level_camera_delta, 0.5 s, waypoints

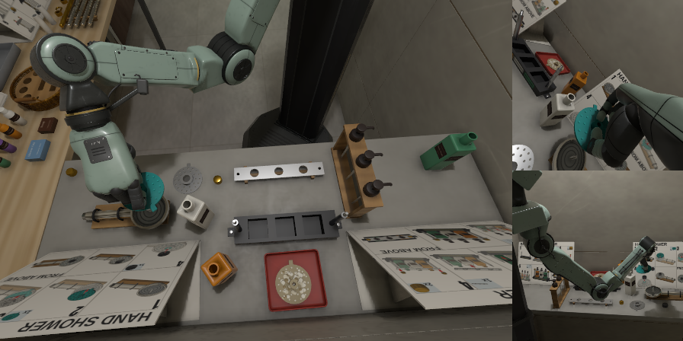R -267 469 152, -11 98 -15, 37 -10 -92, 6, tips 22 37 128, 24 72 131, 8 53 76, -14 51 68. Base. Camera 1468, -3 92 39, 100 3 0

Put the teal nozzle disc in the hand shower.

R450583493515497490494t501510497i502488494m500501499r500501499 B500500500
